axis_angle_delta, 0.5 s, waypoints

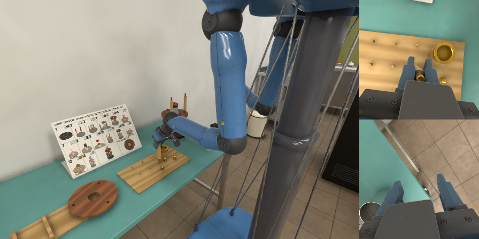R 447 -385 166, 25 -8 -97, -30 -95 0, 65. L 428 238 127, 53 3 -85, 6 -100 0, 19. Base. Camera -312 683 662, 71 -57 -41, -62 -78 1

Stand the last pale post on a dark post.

right position: 0.0 0.0 0.0
left position: 2.8 -2.3 9.2; rotation: -0.01 -0.04 -1.00 1.8; gripper: 0.0
